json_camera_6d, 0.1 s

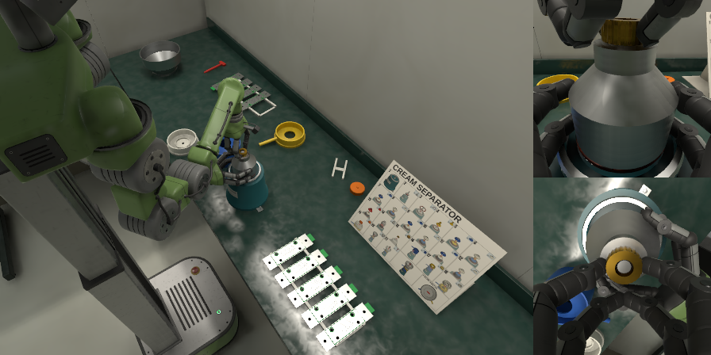R -103 -101 1237, 2 64 77, -39 71 -58, 26, tips 18 -19 147, 18 23 147, -18 6 146, -18 -4 146. L -88 -46 1288, 90 -29 34, 44 68 -58, 82, tips 18 49 147, 18 -49 146, -18 -48 147, -18 48 147. Base. Camera 1919, -2 -64 -77
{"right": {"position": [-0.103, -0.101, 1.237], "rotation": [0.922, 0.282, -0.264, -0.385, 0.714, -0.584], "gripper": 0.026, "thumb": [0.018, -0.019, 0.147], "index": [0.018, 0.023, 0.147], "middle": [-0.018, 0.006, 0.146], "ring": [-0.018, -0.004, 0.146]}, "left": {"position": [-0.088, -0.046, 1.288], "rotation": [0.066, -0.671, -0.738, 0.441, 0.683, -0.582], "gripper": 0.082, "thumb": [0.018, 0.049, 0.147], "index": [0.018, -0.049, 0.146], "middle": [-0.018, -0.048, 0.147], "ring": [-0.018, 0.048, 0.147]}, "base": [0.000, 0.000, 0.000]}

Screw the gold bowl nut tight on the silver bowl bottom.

{"right": {"position": [-0.102, -0.103, 1.239], "rotation": [0.842, 0.401, -0.362, -0.540, 0.653, -0.531], "gripper": 0.011, "thumb": [0.018, -0.002, 0.140], "index": [0.018, 0.002, 0.140], "middle": [-0.018, -0.011, 0.136], "ring": [-0.018, 0.014, 0.136]}, "left": {"position": [-0.088, -0.045, 1.289], "rotation": [0.069, -0.672, -0.737, 0.441, 0.683, -0.582], "gripper": 0.067, "thumb": [0.018, 0.034, 0.147], "index": [0.018, -0.020, 0.143], "middle": [-0.018, -0.020, 0.143], "ring": [-0.018, 0.019, 0.143]}, "base": [0.000, 0.000, 0.000]}
